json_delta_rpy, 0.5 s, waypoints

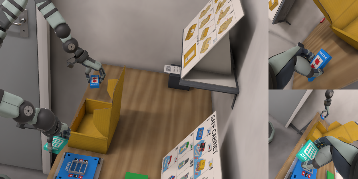R 479 -156 903, 0 0 -100, 20 98 0, 64, tips 13 2 104, 18 79 105, 3 79 105, -11 79 102. L 513 326 875, 13 0 -99, -98 -15 -13, 35, tips 13 -11 105, 18 -59 105, 3 -58 105, -11 -59 102. Base. Camera 796 -1135 1812, -6 84 -54, 99 14 10

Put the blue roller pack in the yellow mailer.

{"right": {"position": {"x": 0.7, "y": -0.3, "z": -0.4}, "rotation": {"roll": 0.0, "pitch": 0.1, "yaw": 0.0}, "grip": 0.62, "thumb": {"thumb_x": 0.4, "thumb_y": 19.8, "thumb_z": -1.0}, "index": {"index_x": -0.5, "index_y": -11.9, "index_z": 0.1}, "middle": {"middle_x": -0.3, "middle_y": -4.5, "middle_z": -0.4}, "ring": {"ring_x": 0.1, "ring_y": -3.9, "ring_z": 0.1}}, "left": {"position": {"x": -3.3, "y": -151.8, "z": 34.4}, "rotation": {"roll": 0.2, "pitch": 8.2, "yaw": -11.9}, "grip": 0.25, "thumb": {"thumb_x": 0.0, "thumb_y": -19.0, "thumb_z": -3.0}, "index": {"index_x": -0.3, "index_y": 11.1, "index_z": -2.9}, "middle": {"middle_x": 1.0, "middle_y": 8.0, "middle_z": -3.0}, "ring": {"ring_x": 0.1, "ring_y": 1.2, "ring_z": -0.6}}}
